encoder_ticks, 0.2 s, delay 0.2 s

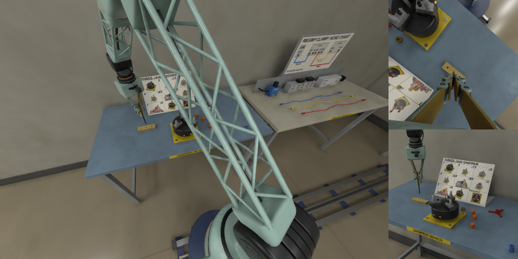R joints -26 43 89 -1 48 -6, 801 365 161, 0 -1 -100, -53 84 -1, 5. Torso joints 167. Camera 56 190 745, 65 -17 -74, -26 -97 0
1757,2542,3064,2038,2589,1978,5,167

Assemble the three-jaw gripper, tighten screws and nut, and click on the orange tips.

1730,2581,3031,2045,2573,1925,0,167
